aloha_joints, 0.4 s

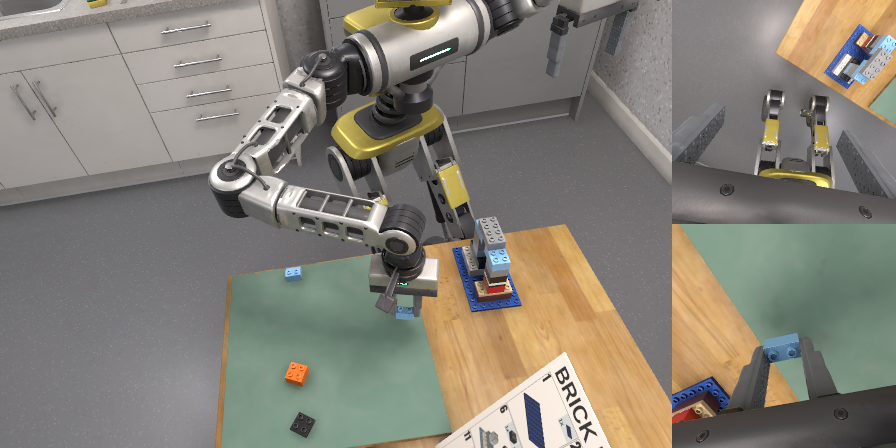R joints 78 61 -83 103 -97 88 80, 437 -300 73, 0 -1 -100, -63 -78 0, 30. L joints 131 30 -91 93 -53 106 -117, 370 105 386, 0 0 -100, -9 -100 0, 110. Torso joints 323. Base. Camera 851 -563 823, -65 25 -72, 48 87 -13
[2.281, 0.523, -1.590, 1.623, -0.921, 1.853, -2.045, 1.00, 1.363, 1.071, -1.454, 1.797, -1.690, 1.529, 1.404, 0.28, 0.323, 0.000, 0.000, 0.000]

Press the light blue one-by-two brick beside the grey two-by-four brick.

[2.282, 0.522, -1.589, 1.621, -0.921, 1.854, -2.046, 1.00, 1.539, 1.003, -1.390, 1.860, -1.541, 1.725, 1.459, 0.00, 0.323, 0.000, 0.000, 0.000]
